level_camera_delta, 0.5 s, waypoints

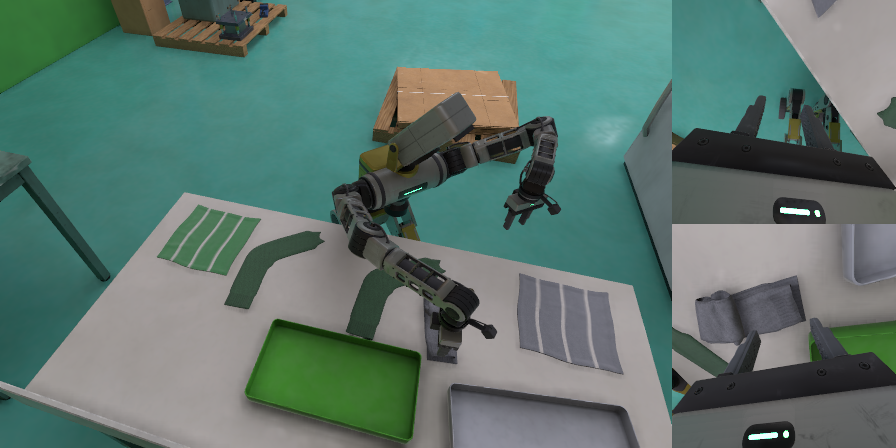R 274 938 455, 3 99 10, -21 10 -97, 70. L 573 910 835, 0 100 0, -94 0 -35, 50. Base. Camera 1822, 0 74 68, 100 0 0

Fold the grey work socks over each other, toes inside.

R498507485499500501500 L500500500 B500500500
